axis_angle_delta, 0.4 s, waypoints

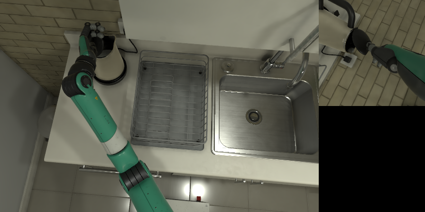R 823 336 346, 73 -63 -25, 64 77 -8, 0, tips 83 118 98, 33 91 125, 7 94 132. Camera 291 120 1127, 33 2 -94, 8 -100 1

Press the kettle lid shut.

position: 3.3 -3.2 -3.6; rotation: -0.11 -0.18 -0.98 0.4; thumb: 0.0 -0.1 0.0; index: 0.0 0.0 0.0; middle: 0.0 0.1 0.0
